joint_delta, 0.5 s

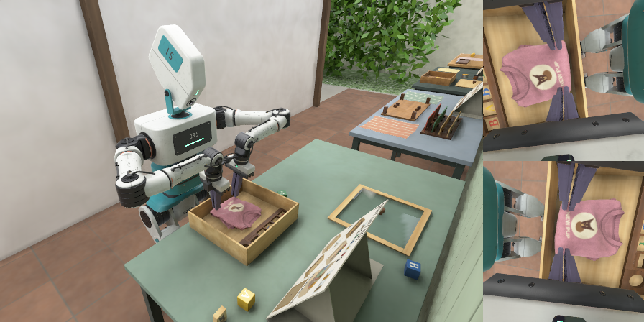R joints 94 30 -91 120 101 -82 1, 314 -51 71, -14 12 -98, 99 -3 -14, 4. L joints 93 33 -91 122 101 -83 -1, 312 66 71, -14 -11 -98, -99 0 14, 4. Torso joints 290. Base. Camera 1035 -670 801, -59 64 -48, 74 67 -3

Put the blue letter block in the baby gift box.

R536508508490503454476503 L535515508495498459482503 B500500500
